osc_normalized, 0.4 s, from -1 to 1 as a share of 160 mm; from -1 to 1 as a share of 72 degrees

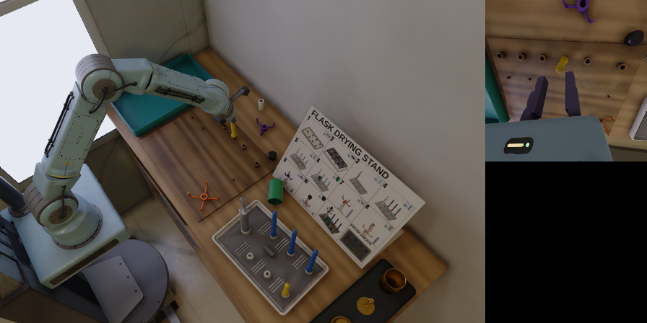R 666 -42 138, 35 10 -93, 25 -97 -1, 30. Base. Camera 246 -743 1145, 29 45 -84, 80 -60 -5

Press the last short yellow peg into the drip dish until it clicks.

[0.034, 0.010, -0.123, 0.000, 0.000, 0.000, 0.18, 0.000, 0.000, 0.000]
